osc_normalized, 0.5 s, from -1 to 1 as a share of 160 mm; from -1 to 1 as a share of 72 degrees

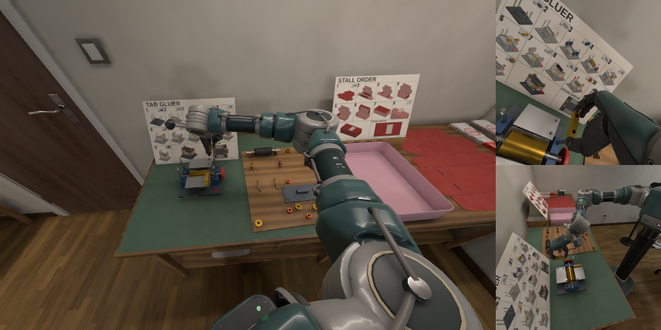R 659 -172 158, 0 1 -100, 86 -52 0, 46, tips 15 15 124, 24 78 126, 6 75 125, -10 41 62, -21 40 56. Base. Head -30 47. Camera 124 -43 620, 59 -34 -73, -50 -86 0

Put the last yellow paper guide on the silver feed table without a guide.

[0.014, 0.019, -0.298, 0.001, 0.002, -0.010, 0.37, 0.001, 0.018, -0.002, -0.004, -0.017, -0.004, 0.000, -0.014, 0.000, -0.001, 0.008, -0.021, -0.002, 0.005, -0.010, 0.000, 0.000, 0.000, 0.000, 0.000]
